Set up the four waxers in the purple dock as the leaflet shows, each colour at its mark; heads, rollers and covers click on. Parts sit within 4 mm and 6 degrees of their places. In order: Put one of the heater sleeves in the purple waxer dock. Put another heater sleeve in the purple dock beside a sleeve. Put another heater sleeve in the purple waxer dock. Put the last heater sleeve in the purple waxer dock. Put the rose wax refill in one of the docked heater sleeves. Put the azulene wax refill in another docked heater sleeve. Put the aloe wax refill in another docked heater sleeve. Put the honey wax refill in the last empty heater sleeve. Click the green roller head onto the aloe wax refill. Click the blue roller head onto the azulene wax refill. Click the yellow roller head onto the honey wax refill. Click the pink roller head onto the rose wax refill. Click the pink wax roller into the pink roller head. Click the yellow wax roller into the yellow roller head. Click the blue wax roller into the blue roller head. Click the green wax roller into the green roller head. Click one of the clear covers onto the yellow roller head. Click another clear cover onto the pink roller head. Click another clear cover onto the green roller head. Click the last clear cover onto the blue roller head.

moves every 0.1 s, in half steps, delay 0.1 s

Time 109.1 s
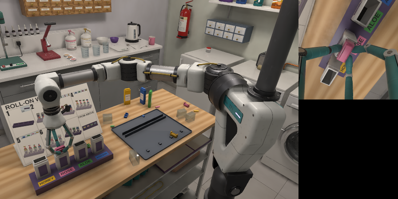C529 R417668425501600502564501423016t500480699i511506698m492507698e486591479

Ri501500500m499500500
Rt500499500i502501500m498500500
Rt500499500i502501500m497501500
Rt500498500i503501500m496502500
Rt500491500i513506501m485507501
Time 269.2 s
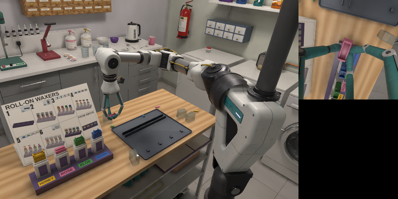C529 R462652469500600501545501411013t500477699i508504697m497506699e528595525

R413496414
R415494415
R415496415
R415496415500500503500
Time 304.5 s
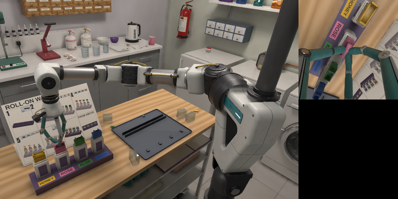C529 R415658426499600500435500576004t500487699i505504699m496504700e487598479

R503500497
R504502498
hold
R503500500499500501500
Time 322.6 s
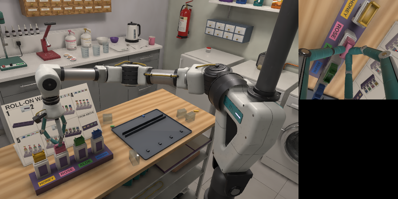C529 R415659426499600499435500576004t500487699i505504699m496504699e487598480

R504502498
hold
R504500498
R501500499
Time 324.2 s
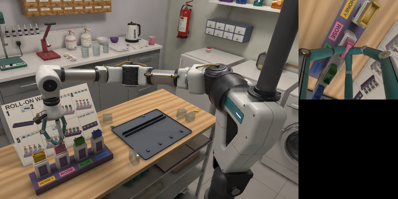C529 R415660426498600499435500576004t500487699i505504699m496504699e487599480

hold
hold
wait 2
Rt500509497i491494495m510493495
Rt500503499i499498498m501498498
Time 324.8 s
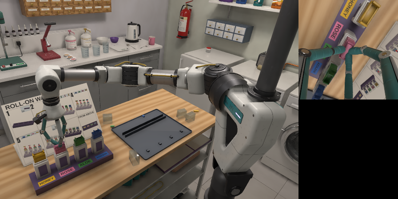C529 R415660426499600499435500576004t500487699i505504699m496504699e487598480

Rt500497500i508504500m491504500
Rt500495501i511505501m488505501
R504498498t500495500m487505501
R504498498t500497500i506503501m490505501
Ri504501500m492504501
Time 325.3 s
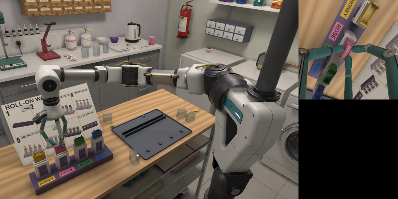C529 R415660426499600499435500576020t500482700i514509699m487508699e487599480

Rt500501500m496502501
Ri500499500m502499500
Ri499500500
Rm503498500
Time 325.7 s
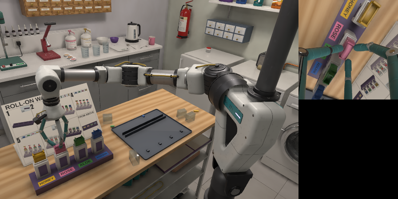C529 R415660426499600499435500576027t500482699i517510699m481511700e487599480

Ri499500500
hold
hold
R501494499
Rt500502500i498498500m503499500
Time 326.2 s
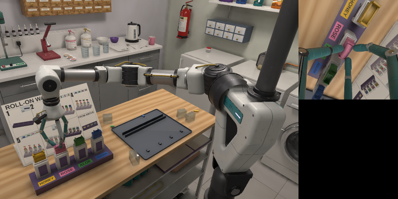C529 R415660426499600499435500576024t500482699i516509700m484509700e487599480

R503494497t500504500i496497500m505497500
Rt500504500i496497500m505497500
Rt500505500i495498500m505497500
Rt500499500i495498500m505497500
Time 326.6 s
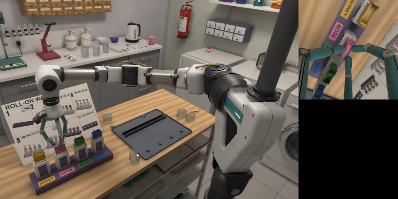C529 R415660426499600499435500576016t500485700i512507700m488508700e487598480

Rt500499500i495498500m506496499
Ri495497500m506495499
Ri495497500m506495499
Ri495497500
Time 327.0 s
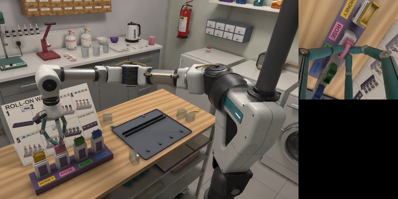C529 R415660426499600499435500576010t500483700i507504700m492506700e487598480

Rt500504499i497498499m503497498
Rt500508497i494496496m507494496
Ri494496496
Rt500507498i493495497m507495497
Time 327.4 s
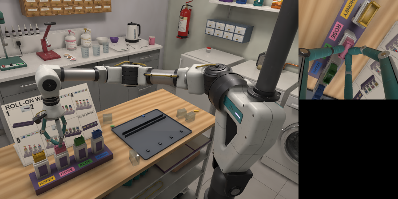C529 R415660426499600499435500576006t500485699i504503699m495504699e487598480

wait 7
R501496499
hold
hold
hold
R504494498
hold
hold
R503494497
hold
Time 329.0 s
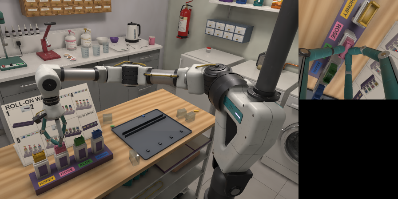C529 R415659426499600499435500576005t500485699i504503700m495504699e487598480

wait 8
Rt500505499i495496498m505496498
Rt500502500i501500499m499500499
Rt500498500i508504500m493504500
Rt500497500i510505500m491505500
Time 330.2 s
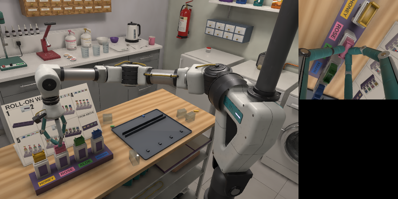C529 R415659426499600499435500576005t500486699i505503700m494504699e487598480

Ri509505500
hold
Ri502501500
Rm499500500
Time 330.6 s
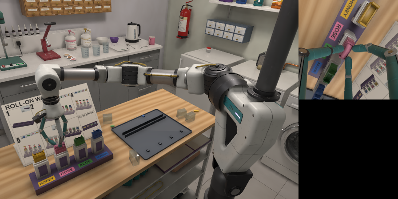C529 R415659426499600499435500576021t500483699i515509699m486509699e487598480

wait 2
R504478501t500498500i501501500m498501500
R509458505t500497500i503501500m497502500
R524442519500502500500t500494500i505503500m495503500
R541444535i504502500
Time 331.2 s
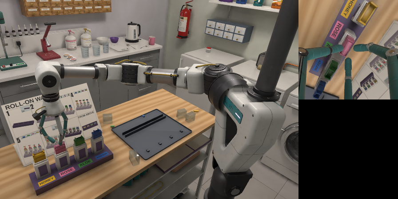C529 R416655427499600499435500576027t500480699i517510699m483510699e487597480

R564460555501506499500
R580476569500508497500
R592488577500508497500
R593492579500508497500
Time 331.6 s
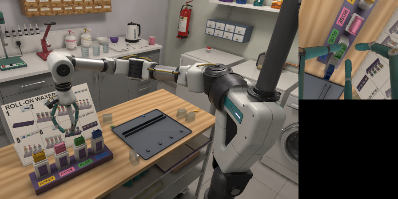C529 R427648437499600499437500578034t500476699i520512699m480512699e493595492

R595492580500508497500
R595492580500508497500
R593492582500508497500
R593494582501508499500
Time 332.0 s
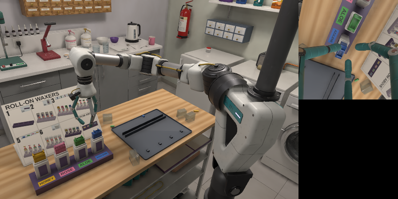C529 R444648452499600499441500581034t500476699i520512699m480512699e507595509

R592494580501508499500
R593496579501508496500
R593500579500510497500
R595504577500510497500
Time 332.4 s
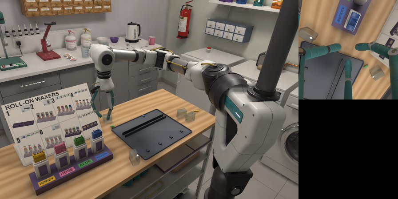C529 R460647467500600500446500584034t500476699i520512699m480512699e524592523

R597508577501510499500
R599508576501510499500
R599510573500510497500
R597510574499510499500
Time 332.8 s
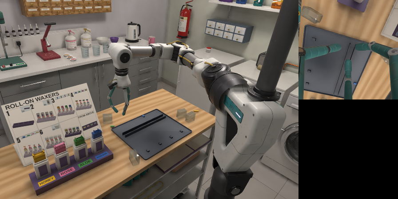C529 R478649482500600500451500587034t500476699i520512699m480512699e546585533

R596512573499510499500
R596510573500512500500e635430506
R596510573500512500500e633436496
R597508574500512500500
